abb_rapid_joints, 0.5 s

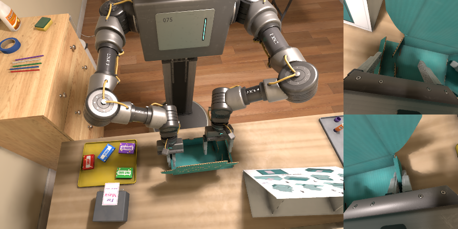R joints 84 11 -118 105 -64 -45 2, 538 -100 879, 54 1 -84, 1 -100 0, 8. L joints 92 11 -121 115 -67 -41 16, 507 108 914, 51 -2 -86, 2 -100 3, 100. Torso joints 805. Base. Camera 793 -96 1775, -49 2 -87, 9 100 -3
T_ROB_R: MoveAbsJ [84.5,10.6,-118.1,104.6,-64.3,-45.1,2.4], vmax, fine, tool0;
T_ROB_R: g_MoveTo 8.5;
T_ROB_L: MoveAbsJ [91.7,10.6,-121.4,115.3,-66.8,-41.4,15.6], vmax, fine, tool0;
T_ROB_L: g_MoveTo 99.6;
Set_torso [805.3];
Set_base [0.0,0.0,0.0];

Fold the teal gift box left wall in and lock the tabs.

T_ROB_R: MoveAbsJ [84.4,10.3,-118.0,104.3,-64.9,-44.9,3.3], vmax, fine, tool0;
T_ROB_R: g_MoveTo 4.0;
T_ROB_L: MoveAbsJ [88.9,22.0,-119.0,115.8,-51.5,-38.0,-0.5], vmax, fine, tool0;
T_ROB_L: g_MoveTo 100.4;
